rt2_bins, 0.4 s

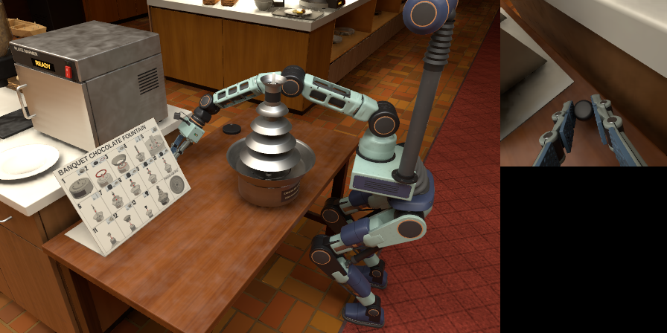R 817 218 42, 45 52 -72, 76 -66 0, 26. Base. Camera 57 1439 923, 27 -80 -54, -95 -33 1

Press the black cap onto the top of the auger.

0 128 128 132 128 128 128 232 128 128 128
